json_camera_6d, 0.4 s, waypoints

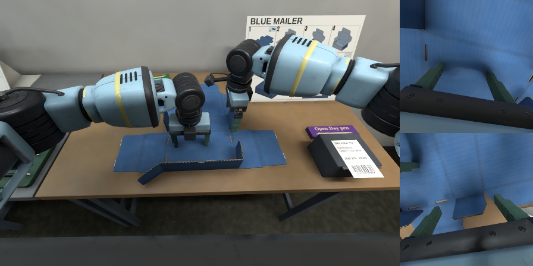R 111 -60 579, 0 62 79, -4 -79 62, 110. L -29 33 550, 0 61 79, 100 -3 3, 89. Base. Head -1 52. Camera 1319, 0 -61 -79
{"right": {"position": [0.111, -0.060, 0.579], "rotation": [-0.999, 0.027, -0.025, -0.036, -0.787, 0.617], "gripper": 0.110}, "left": {"position": [-0.029, 0.033, 0.550], "rotation": [-0.044, -0.792, 0.608, 0.999, -0.034, 0.027], "gripper": 0.089}, "base": [0.000, 0.000, 0.000], "head": [-0.013, 0.911]}

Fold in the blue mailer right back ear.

{"right": {"position": [0.111, -0.041, 0.577], "rotation": [-0.999, 0.027, -0.026, -0.037, -0.787, 0.615], "gripper": 0.110}, "left": {"position": [-0.029, 0.044, 0.560], "rotation": [-0.042, -0.788, 0.615, 0.999, -0.033, 0.026], "gripper": 0.090}, "base": [0.000, 0.000, 0.000], "head": [-0.013, 0.911]}
